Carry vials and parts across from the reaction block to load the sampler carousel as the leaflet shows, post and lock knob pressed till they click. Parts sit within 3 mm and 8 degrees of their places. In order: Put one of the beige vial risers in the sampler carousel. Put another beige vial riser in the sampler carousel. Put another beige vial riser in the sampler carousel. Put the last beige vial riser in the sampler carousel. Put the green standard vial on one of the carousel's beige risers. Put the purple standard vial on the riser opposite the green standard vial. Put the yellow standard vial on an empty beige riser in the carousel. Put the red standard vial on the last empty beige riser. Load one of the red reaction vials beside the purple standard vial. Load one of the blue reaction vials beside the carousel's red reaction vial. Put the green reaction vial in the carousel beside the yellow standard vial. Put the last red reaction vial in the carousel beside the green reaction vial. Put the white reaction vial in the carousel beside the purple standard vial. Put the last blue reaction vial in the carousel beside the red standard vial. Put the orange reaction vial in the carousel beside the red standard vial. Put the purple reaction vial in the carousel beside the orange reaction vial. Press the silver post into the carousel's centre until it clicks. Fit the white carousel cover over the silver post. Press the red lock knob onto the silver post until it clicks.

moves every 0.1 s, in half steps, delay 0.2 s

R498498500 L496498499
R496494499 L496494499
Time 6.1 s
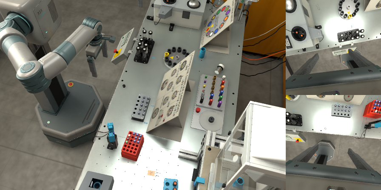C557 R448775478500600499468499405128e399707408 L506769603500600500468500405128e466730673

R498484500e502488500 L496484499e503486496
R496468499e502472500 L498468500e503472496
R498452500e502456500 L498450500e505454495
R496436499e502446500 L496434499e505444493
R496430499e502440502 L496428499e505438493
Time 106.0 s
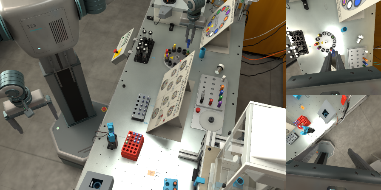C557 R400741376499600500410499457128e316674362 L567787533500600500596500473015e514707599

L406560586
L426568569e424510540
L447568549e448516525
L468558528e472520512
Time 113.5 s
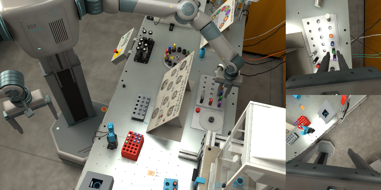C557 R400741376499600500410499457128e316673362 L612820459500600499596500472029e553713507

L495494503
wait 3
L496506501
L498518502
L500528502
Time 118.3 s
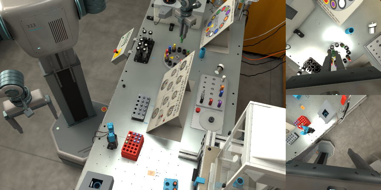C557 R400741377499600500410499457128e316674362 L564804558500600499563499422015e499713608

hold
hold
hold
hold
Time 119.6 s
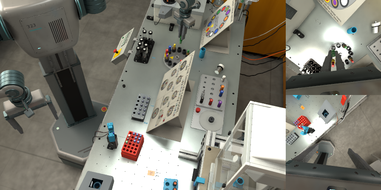C557 R400741376499600500410499457128e316674362 L563807559500600500563500422015e499714609

L496548499
L498540500
L498532500
L498530500
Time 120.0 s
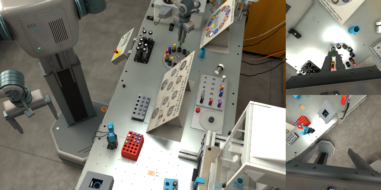C557 R401741376499600500410499457128e316674362 L564815559500600500563500422015e500717607

L496534501e507518493
L496536501e505522493
L498534502
L496526501
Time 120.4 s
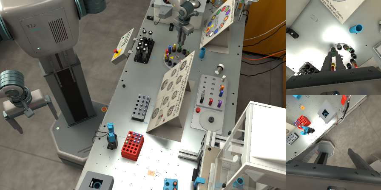C557 R400741376499600500410499457128e316674362 L563819558500600500563500422015e501718606

L496516501
hold
hold
hold
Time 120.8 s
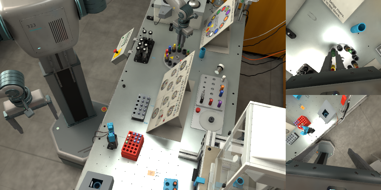C557 R400741376499600500410499457128e316673362 L563824558500600500563500422015e502721606

hold
L498504502500500502514
hold
hold
hold
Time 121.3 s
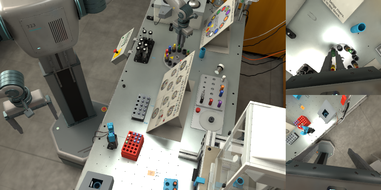C557 R400741376499600500410499457128e317674362 L563824558500600500563499422021e502721606

L496492499
L496476499
L498456500
L505430491500498500500e495480507
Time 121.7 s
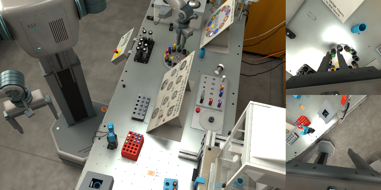C557 R401741376499600500410499457128e316674362 L563825558500600500563500422029e502721605

L515410478500494500500
L531402448500490500500
L545404419500486500500e559474466
L557416395500482500500e582480447
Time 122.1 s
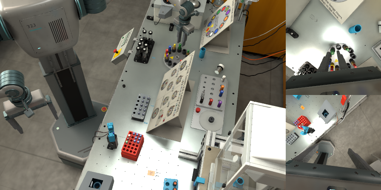C557 R400741376499600500410499457128e316674362 L564819558500600499563500422029e502718606

L565430380500478500500e594490430
L568444370500476500500e604488415
L567456364500476500500e603484409
L564464359500476500500e607480395
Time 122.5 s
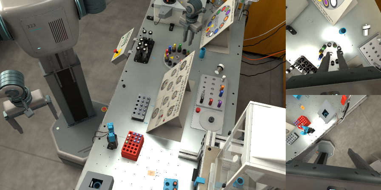C557 R400741376499600500410499457128e316674362 L572804543500600499570500428029e512715600

L562470359500476500500e599476392
L558472355498474498500e597472384
L556476352498474498500e591466377
L551482349498474498500
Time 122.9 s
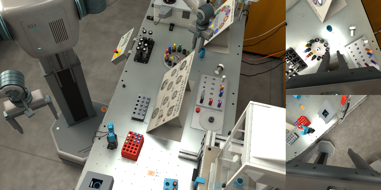C557 R401741376499600500410499457128e316674362 L583798522499600500579500438029e528712585

L545490347500476498500
L535496343500476500500
L528502338500476500500
L522514341498476500500
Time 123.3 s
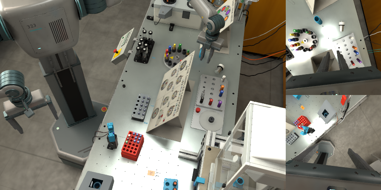C557 R400741376499600500410499457128e316674362 L591795499500600499586500450029e541706566

L517528347498476498500
L515544359498476498500e535492343
L513556373498478498500e527500346
L510564398498484498500
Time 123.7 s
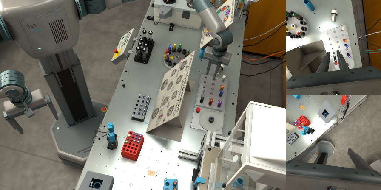C557 R400741376499600500410499457128e316673362 L596797475499600500592501461029e550701542

L506564426498488498500
L502556456
L499542478
L497524490
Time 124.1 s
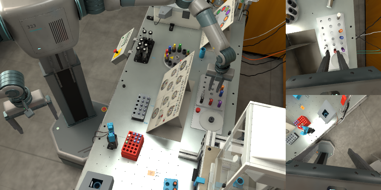C557 R400741376499600500410499457128e316673362 L598807457499600500596500471029e554702521

hold
hold
L498498500
hold
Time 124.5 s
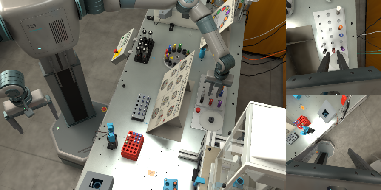C557 R400741377499600500410499457128e316673362 L598812454500600499596500472029e554704517

hold
L498510502
L498524500
L496542499
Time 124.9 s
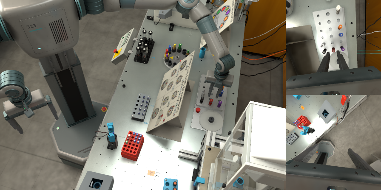C557 R400741376499600500410499457128e316673362 L598813454500600499596500472029e554704516

L494552497
L494552497
L496546499
L496534501
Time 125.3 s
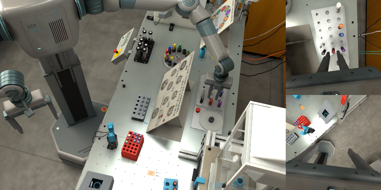C557 R400741376499600500410499457128e316673362 L598818454500600499596500472029e553707514

L496524501
hold
hold
hold
